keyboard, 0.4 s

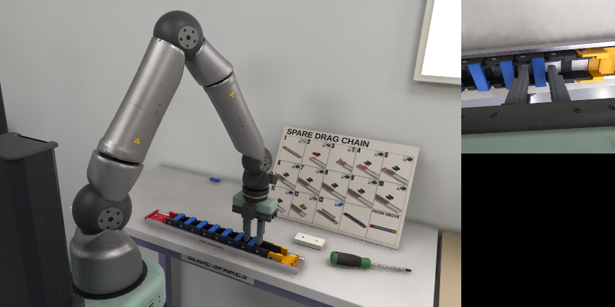R 74 555 918, 0 100 0, 86 0 -50, 26. Base. Camera 603, 1 32 95, 100 -2 0

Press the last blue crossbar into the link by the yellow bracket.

> a12 r23 w47
